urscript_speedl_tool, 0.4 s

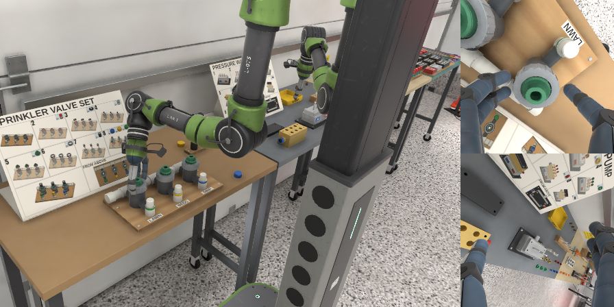R 332 531 1570, -8 71 70, -8 -71 70, 126, tips 0 -75 146, 12 74 147, -12 74 147. L -209 699 970, 0 100 0, -4 0 -100, 69, tips 0 44 146, 12 -42 147, -12 -42 146. Camera 792, 5 50 86, 99 -11 0

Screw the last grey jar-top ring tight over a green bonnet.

speedl(in_tool([0.000, 0.000, 0.000, 0.00, 0.00, 0.00]), a=5) # right
rq_move(0) # right
set_thumb([0.000, 0.000, 0.000]) # right
set_index([0.000, 0.000, 0.000]) # right
set_middle([0.000, 0.000, 0.000]) # right
speedl(in_tool([0.000, 0.000, 0.000, 0.00, -0.01, -0.01]), a=5) # left
rq_move(150) # left
set_thumb([0.000, -0.024, 0.000]) # left
set_index([0.000, 0.026, 0.000]) # left
set_middle([0.000, 0.025, 0.000]) # left
